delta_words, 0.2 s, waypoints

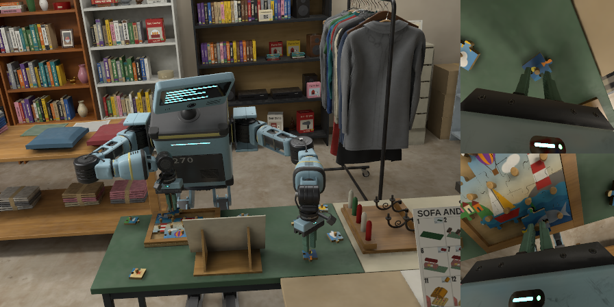R -301 894 1639, 5 100 -3, -99 5 15, 11. L 228 921 1335, 1 100 0, -76 1 -65, 26. Base. Camera 962, -2 38 93, 100 6 0

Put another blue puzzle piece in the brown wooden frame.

R right 0 tipaway 0 close 11 L down 14 tipaway 0 B500500500
